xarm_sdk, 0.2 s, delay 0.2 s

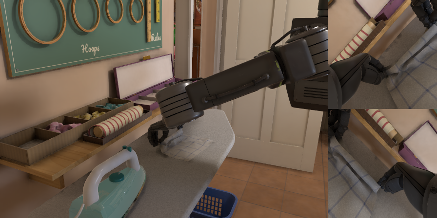R 553 -114 914, 12 1 -99, 98 13 12, 0, tips 11 50 98, 17 37 104, 2 40 104, -11 38 103, -24 40 92. L 550 64 915, 11 -2 -99, -98 16 -11, 0, tips 16 -43 100, 18 -52 106, 4 -43 103, -11 -43 102, -23 -44 92. Base. Camera 37 911 1366, 48 -82 -30, -87 -50 0
right.set_servo_cartesian([553.2, -114.0, 914.0, 172.9, 0.6, 97.3])
right.set_gripper_position(0)
right.move_thumb(10.7, 49.5, 97.7)
right.move_index(17.2, 37.2, 103.7)
right.move_middle(2.1, 40.2, 103.5)
right.move_ring(-10.7, 38.1, 102.6)
right.move_little(-23.5, 39.7, 92.0)
left.set_servo_cartesian([549.8, 64.4, 915.1, -173.4, -0.1, -99.1])
left.set_gripper_position(0)
left.move_thumb(16.1, -42.8, 99.9)
left.move_index(18.0, -52.3, 106.0)
left.move_middle(4.0, -43.3, 102.6)
left.move_ring(-10.8, -42.7, 102.2)
left.move_little(-22.6, -44.4, 91.7)
base.move(0.0, 0.0, 0.0)

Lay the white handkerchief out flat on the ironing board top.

right.set_servo_cartesian([522.9, -111.7, 929.1, 168.5, 0.3, 100.0])
right.move_thumb(16.3, 61.9, 90.2)
right.move_index(15.7, 24.3, 97.0)
right.move_middle(3.5, 35.1, 100.9)
right.move_ring(-10.7, 38.0, 102.6)
right.move_little(-23.4, 39.7, 92.0)
left.set_servo_cartesian([527.4, 65.8, 924.7, -168.6, -0.2, -100.5])
left.move_thumb(16.8, -59.4, 90.4)
left.move_index(16.5, -32.1, 97.5)
left.move_middle(4.1, -40.6, 101.0)
left.move_ring(-10.8, -42.7, 102.3)
left.move_little(-22.7, -44.3, 91.7)
